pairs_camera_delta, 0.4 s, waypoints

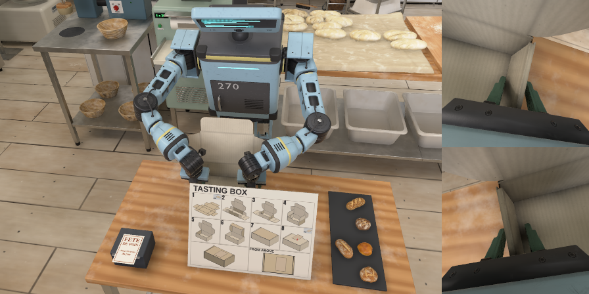R -98 148 1598, 6 43 90, 99 11 -11, 40. L 135 162 1564, 13 44 89, 99 2 -16, 40. Base. Camera 1164, -4 -76 -64

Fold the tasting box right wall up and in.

R: position x=-1 y=-2 z=-3 rotation rx=+2.8 ry=+0.0 rz=-0.7 | L: position x=+1 y=-2 z=-4 rotation rx=+2.6 ry=+0.2 rz=+0.1 grip=-1 | base forward=+0 left=+0 turn_left=+0.0
